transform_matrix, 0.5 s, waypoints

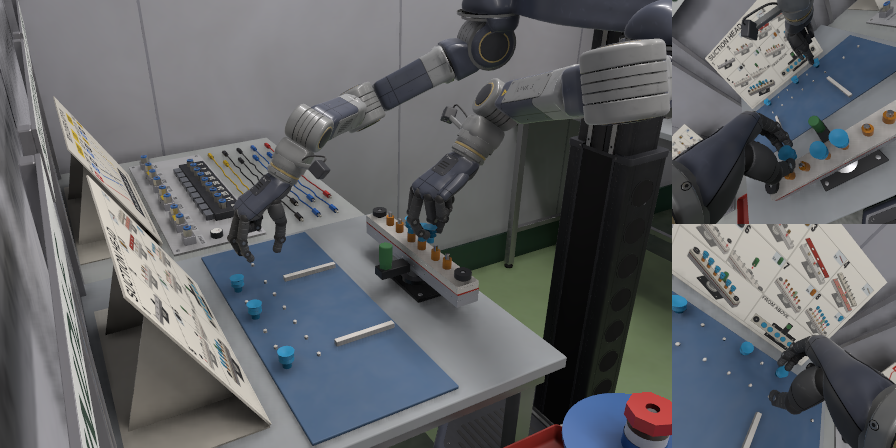R 655 -96 92, -1 -1 -100, 100 0 -1, 39, tips 15 20 125, 23 74 126, 6 74 126, -10 40 66, -21 39 60. L 395 61 139, 1 -1 -100, -100 1 -1, 15, tips 15 -32 124, 24 -62 125, 6 -62 125, -10 -43 56, -22 -42 51. Base. Camera 946 848 625, -38 -81 -45, -90 44 -3
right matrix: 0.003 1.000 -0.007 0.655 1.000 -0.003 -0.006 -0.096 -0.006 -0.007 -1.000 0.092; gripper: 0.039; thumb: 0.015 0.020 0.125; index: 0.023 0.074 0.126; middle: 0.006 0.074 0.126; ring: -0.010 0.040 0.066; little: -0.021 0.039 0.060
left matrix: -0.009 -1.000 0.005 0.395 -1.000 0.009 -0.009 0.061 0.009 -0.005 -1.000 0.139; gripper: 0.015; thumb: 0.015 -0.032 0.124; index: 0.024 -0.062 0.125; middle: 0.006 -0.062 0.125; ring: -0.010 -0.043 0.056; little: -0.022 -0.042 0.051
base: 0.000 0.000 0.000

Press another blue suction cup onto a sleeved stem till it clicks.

right matrix: 0.004 1.000 0.002 0.700 1.000 -0.004 -0.005 -0.029 -0.005 0.002 -1.000 0.067; middle: 0.007 0.074 0.126; little: -0.021 0.040 0.059
left matrix: -0.009 -1.000 -0.002 0.383 -1.000 0.009 -0.007 0.061 0.007 0.002 -1.000 0.133; gripper: 0.002; thumb: 0.016 -0.042 0.122; index: 0.022 -0.058 0.124; middle: 0.006 -0.057 0.123; little: -0.021 -0.041 0.052
